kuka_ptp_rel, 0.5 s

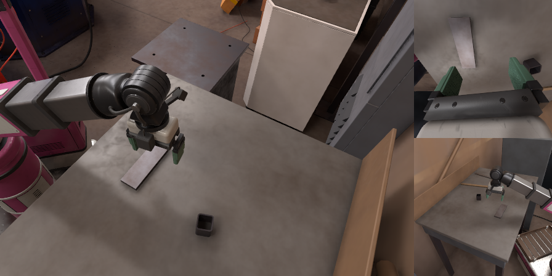R joints -59 116 97 114 0 -114 94, 292 582 118, 2 3 -100, 58 81 3, 94. Camera 665 564 656, -56 21 -80, 26 96 6

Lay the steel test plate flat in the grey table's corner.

PTP_REL {A1 -0.64, A2 -2.03, A3 -26.4, A4 -26.7, A5 -0.12, A6 1.52, A7 9.07}
